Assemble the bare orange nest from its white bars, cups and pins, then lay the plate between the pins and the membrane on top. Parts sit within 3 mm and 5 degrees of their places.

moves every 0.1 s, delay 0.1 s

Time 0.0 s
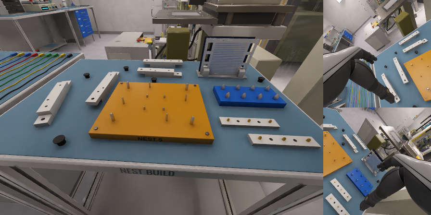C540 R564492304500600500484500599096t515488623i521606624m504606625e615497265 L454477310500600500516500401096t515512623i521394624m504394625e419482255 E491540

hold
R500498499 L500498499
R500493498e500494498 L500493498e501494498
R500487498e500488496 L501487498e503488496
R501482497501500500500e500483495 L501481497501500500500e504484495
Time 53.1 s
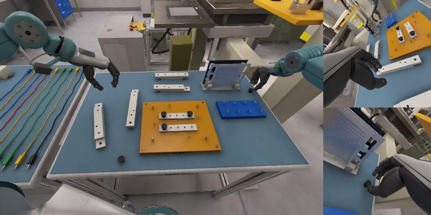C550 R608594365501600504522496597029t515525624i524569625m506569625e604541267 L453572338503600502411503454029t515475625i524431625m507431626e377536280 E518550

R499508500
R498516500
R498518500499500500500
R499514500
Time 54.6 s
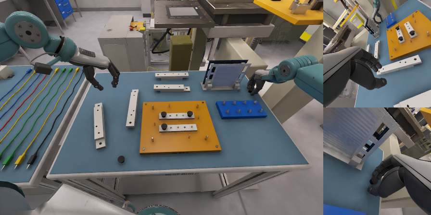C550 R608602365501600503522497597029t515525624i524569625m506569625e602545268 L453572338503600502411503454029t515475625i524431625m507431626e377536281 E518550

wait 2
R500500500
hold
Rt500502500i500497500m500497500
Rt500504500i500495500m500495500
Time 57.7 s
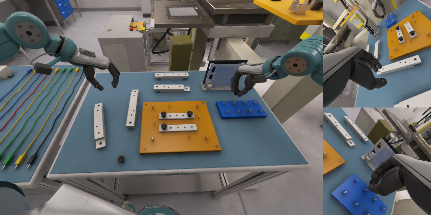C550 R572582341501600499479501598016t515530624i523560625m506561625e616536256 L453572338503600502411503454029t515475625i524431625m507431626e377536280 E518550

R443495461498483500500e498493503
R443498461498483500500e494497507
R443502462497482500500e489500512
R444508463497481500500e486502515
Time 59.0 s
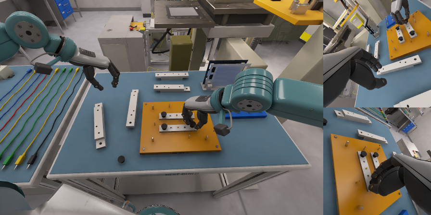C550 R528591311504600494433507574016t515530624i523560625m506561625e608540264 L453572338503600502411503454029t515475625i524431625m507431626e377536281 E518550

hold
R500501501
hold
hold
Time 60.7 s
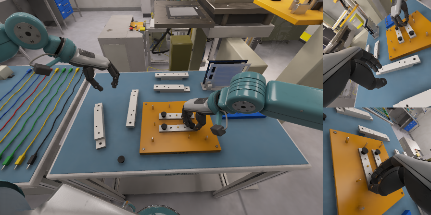C550 R528595311506600493433509574015t515530624i523560625m506560625e607541265 L452574336503600501410503456030t515476625i524431625m507430626e376535278 E518550

Rt500499500i500502500m500502500 L475538461500508501500
Rt500498500i500503500m500502500 L480539468499507500500e492484472
R499499500t500497500i500503500m500503500 L488535480499504500500
R499496501t500495500i500506500m500506500 L494521491
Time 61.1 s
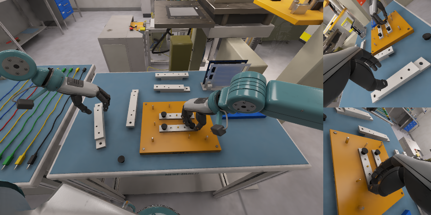C550 R528595311506600493433509574019t515528624i523562625m506562625e607541265 L443589321502600501406502465039t515480625i524426625m506426626e371526264 E518550

R501490500t500497500m500506500 L498507497500501501500
R509478497500501500500t500499500i500504500
R520469494501503501500
R537470489502505501500e529482471
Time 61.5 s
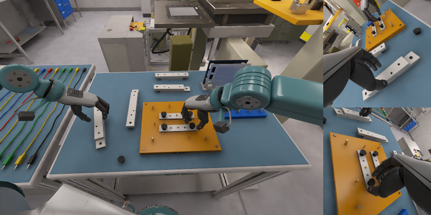C550 R530588311506600493434509574029t515524624i523568625m506569625e610537262 L441594319501600501406502467039t515480625i524426625m506426626e370526263 E518550

R552476484502505501500e537486457
R559481482502505502500e537492448
R561486483501505502500e534496443
R561489483501505501500
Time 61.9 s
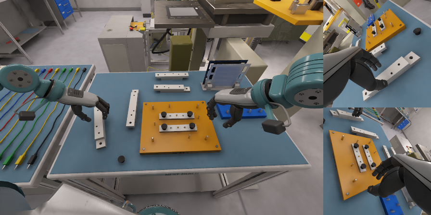C550 R549579305503600496439505579029t515525624i523568625m506569625e623533247 L441594319501600501406502467039t515480625i524426625m506426626e370526263 E518550

R561492483502505501500
R562493482502505501500
R563494482501506501500
R563494482501506501500
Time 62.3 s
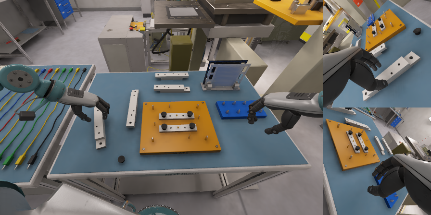C550 R575575298501600499445501584029t515525624i523568625m506569625e632533221 L441594319501600501406502467039t515480625i524426625m506426626e370526263 E518550

R560495483502505501500
R551496485502505501500
R538497488502505500500
R520499494501503500500
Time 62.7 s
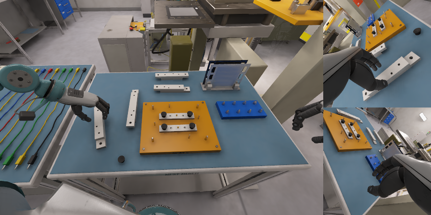C550 R600573291498600502452497588029t515525624i523568625m506569625e633533201 L441594319501600501406502467039t515480625i524426625m506426626e370526263 E518550

R506500498 L500501500
hold
hold
L499507500
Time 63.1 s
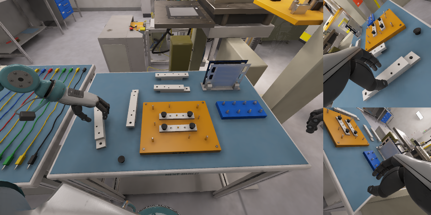C550 R606572289498600503454496589029t515525624i523568625m506569625e633533197 L441594319501600501406501467039t515480625i524426625m506426626e370526263 E518550

L498514501
R500500501 L499516501500500499500
L500513501
L500507500
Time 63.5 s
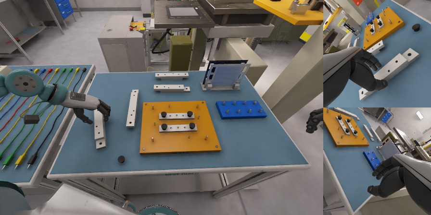C550 R606572289498600503454496589029t515525624i523568625m506569625e633533198 L441600319502600500406502467039t515480625i524426625m506426626e371527265 E518550

L500502500
hold
hold
Lt500493500i500505500m500506500
hold
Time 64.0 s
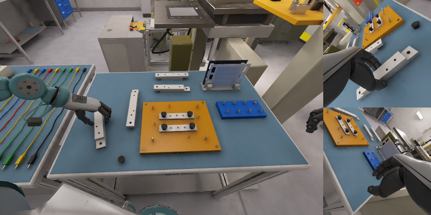C550 R606572289498600503454496589029t515525624i523568625m506569625e633533198 L441601319502600501406502467036t515479625i524427625m506427626e371528265 E518550

Lt500494500i500505500m500506500
Lt500498500i500505500m500506500
Lt500500499i500505500m500501500
Lt500498500i500501500m500502499
Lt501490498i500503499m500505498
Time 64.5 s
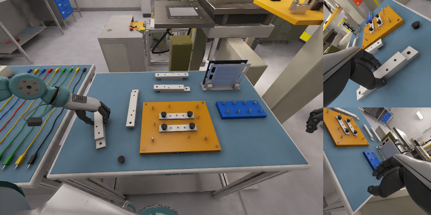C550 R606572289498600503454496589029t515525624i523568625m506569625e633533198 L441601319502600501406502467025t515473624i524433625m506433626e371528265 E518550

Lt501483496i499506498m500508497
Lt502480494i499508497m500510496
hold
L500499500i499509498
L500497500
L500493500m499510496
L500488499
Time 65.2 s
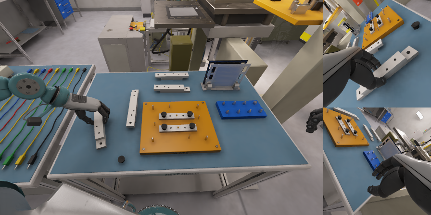C550 R606572289498600503454496589029t515525624i523568625m506569625e633533198 L441600319502600501406502467025t515473624i524433625m506433626e371527265 E518550

L500484499
L499481500
L500484500
L500492500
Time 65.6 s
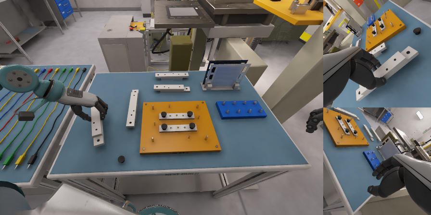C550 R606572289498600503454496589029t515525624i523568625m506569625e633533198 L441593319502600501406502467025t515473624i524433625m506433625e370525262 E518550

hold
hold
L507493502499509500500
L517488503499519500500
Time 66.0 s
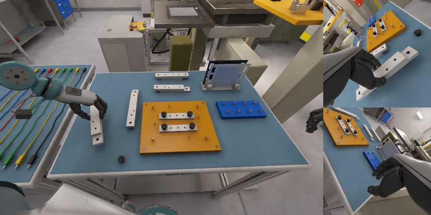C550 R606572289498600503454496589029t515525624i523568625m506569625e633533198 L441592319502600500405502468025t515473624i524433625m506433625e370525262 E518550

L531486507500527500500
L543486509500532500500
L551488511500535500500
L555491512500536500500e549536566
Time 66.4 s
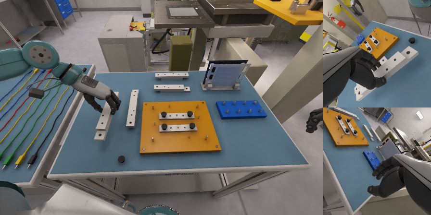C550 R606572289498600503454496589029t515525624i523568625m506569625e633533198 L458586323502600499401502517025t515473624i524433625m506433625e380541285 E518550

L557492512500536500500e561527564
L558493512500536500500e570518558
L558496512500535500500e576511549
L558498512500535500500e581504540
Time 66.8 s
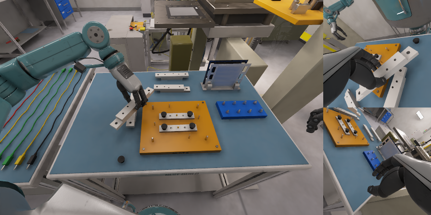C550 R605572289499600503454496589029t515525624i523568625m506569625e633533198 L483583328501600497424503565025t516473624i524433625m506434625e409550309 E518550

L557500512500536500500e586497530
L556502511500536500500e588491520
L551504510501534500500e586484510
L546506509501532501500e584475500
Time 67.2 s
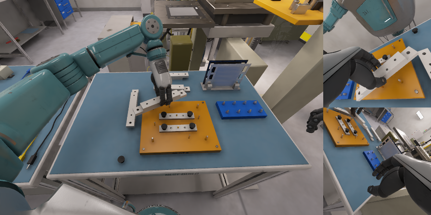C550 R605572289499600503454497589029t515525624i523568625m506569625e633533198 L503584332500600496462504592025t516473624i524433625m506434625e437548318 E518550

L533508506501527500500t500481495m500510497e568478493
L519512504501520500500e547489490
L508510503501511500500
hold
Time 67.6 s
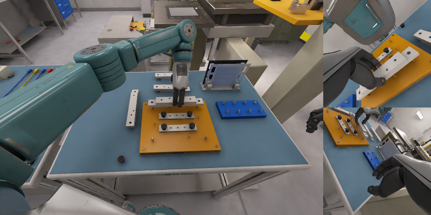C550 R605572289498600503454496589029t515525624i523568625m506569625e633533198 L515588335498600496496504600025t515473624i524433625m506433626e466540316 E518550

L500500500
L500500499501500500500
L500500500
hold
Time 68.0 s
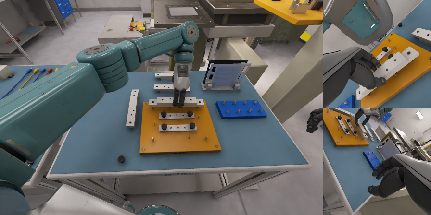C550 R605572289498600503454496589029t515525624i523568625m506569625e633533198 L516588335498600497498503600025t515473624i524433625m506433626e468540316 E518550

L499501501500499500500
L498502501501497499500
L498502501
L499500500500499499500
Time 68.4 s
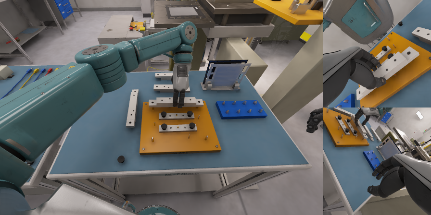C550 R605572289498600503454496589029t515525624i523568625m506569625e633533198 L515589335499600498495502600025t515473624i524433625m506433626e466541316 E518550

hold
hold
L500502500
L500505500
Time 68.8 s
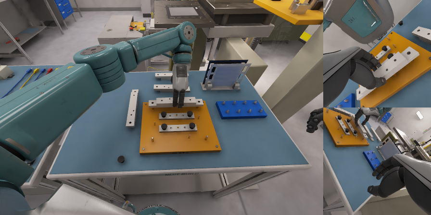C550 R605572289498600503454496589029t515525624i523568625m506569625e633533198 L515589335499600498495502600025t515473624i524433625m506433626e466541316 E518550

L500508500t502481494i499509497
L500509500
L500510500
L500509500
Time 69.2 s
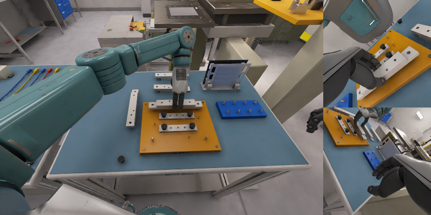C550 R605572289498600503454496589029t515525624i523568625m506569625e633533198 L515593335499600498495502600025t515473624i524433625m506433626e466543316 E518550

L500507500
L500504500
L500502500
hold
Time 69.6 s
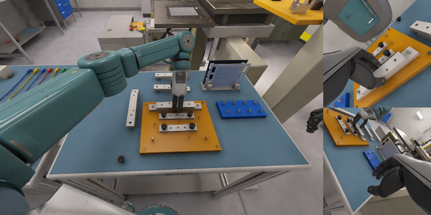C550 R605572289498600503454496589029t515525624i523568625m506569625e633533198 L515595335499600498495502600026t515474625i524433626m506433626e466544316 E518550

hold
Lt501490498i499505499m500505498
L500499500t500499500i500500501m500501500
Lt500501500i500499500m500499500
Lt500501500i500499500m500498500
Lt500502499i500498499
L500499500t500502500i500497500m500497500
L500496500t500505500i500494500m500494500
L500492501500498500500i500496500m500495499
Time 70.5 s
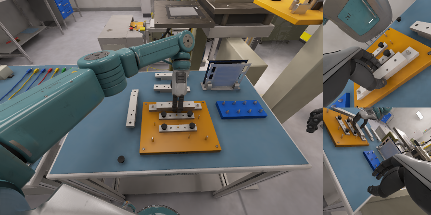C550 R605572289498600503454496589029t515525624i523568625m506569625e633533198 L515595335499600498495502600034t515477624i524428625m506428626e466544316 E518550

L500486502500490500500m500498499
L500483504500480500500
L499486507500471500500
L499490510500465500500e465499507
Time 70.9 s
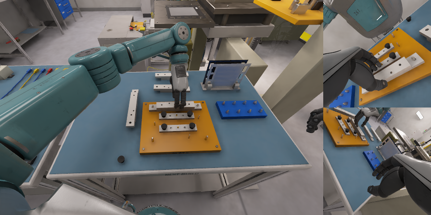C550 R605572289498600503454496589029t515525624i523568625m506569625e633533198 L515589337500600498469502595039t515480624i524426625m506426625e458543318 E518550

L499493512500463500500e463500505
L499494513500463499500e463502503
L499497515500463499500e464503501
L498498516500463499500e465502499
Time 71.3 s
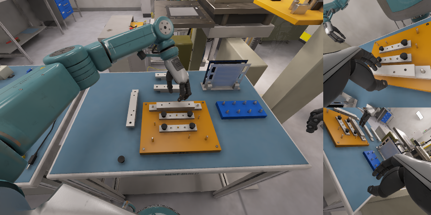C550 R606572289498600503454496589029t515525624i523568625m506569625e633533198 L515586343501600499424501565039t515480624i524426625m506426625e443543319 E518550

L498499515500463499500e468501498
L499499515500463499500e471499497
L499500515500462500500e474497497
L499500516500462500500e478495497
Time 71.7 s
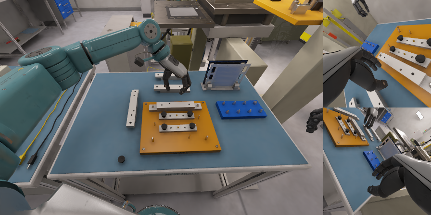C550 R606572289498600503454496589029t515525624i523568625m506569625e633533198 L514586349501600500401501515039t515480624i524426625m506426625e431543318 E518550

L499500516500463499500e482493497
L499500515500463499500
L499501515500463500500
L500502515500463500500
